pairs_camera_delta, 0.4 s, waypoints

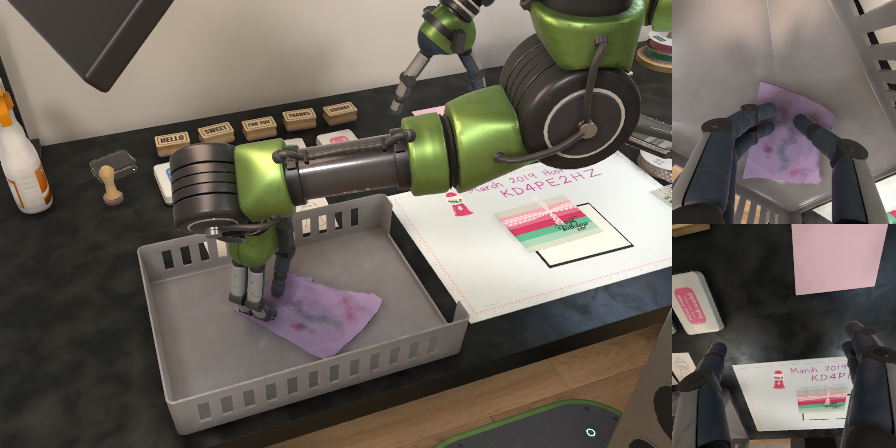R 166 -202 1072, -2 77 64, 95 -19 26, 126, tips 0 -75 146, 12 74 147, -12 74 147. L -84 92 836, 3 75 66, 44 -60 67, 19, tips 0 19 146, 12 -16 146, -12 -17 146. Camera 623, 0 -77 -63

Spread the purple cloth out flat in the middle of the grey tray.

R: position x=+0 y=+0 z=+1 | L: position x=-18 y=+2 z=+1 rotation rx=-0.2 ry=-0.2 rz=+0.2 grip=+3 thumb thumb_x=+0 thumb_y=+0 thumb_z=+0 index index_x=+0 index_y=-5 index_z=+1 middle middle_x=+0 middle_y=-2 middle_z=+1
